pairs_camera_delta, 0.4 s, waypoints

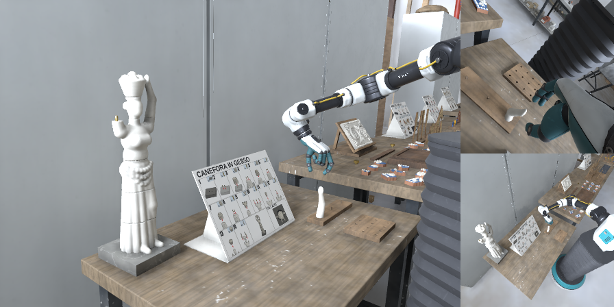R 336 62 1430, -2 97 24, 88 13 -46, 41, tips 15 19 125, 24 74 125, 6 75 125, -10 40 66, -21 39 60. Base. Camera 585, 1 -97 -22

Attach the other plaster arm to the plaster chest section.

position x=+16 y=+37 z=+5 rotation rx=-0.9 ry=-6.3 rz=-1.6 grip=-1 thumb thumb_x=+0 thumb_y=+0 thumb_z=+0 index index_x=+0 index_y=+0 index_z=+0 middle middle_x=+0 middle_y=+0 middle_z=+0 ring ring_x=+0 ring_y=+0 ring_z=+0 little little_x=+0 little_y=+0 little_z=+0 | base forward=+0 left=+0 turn_left=+0.0
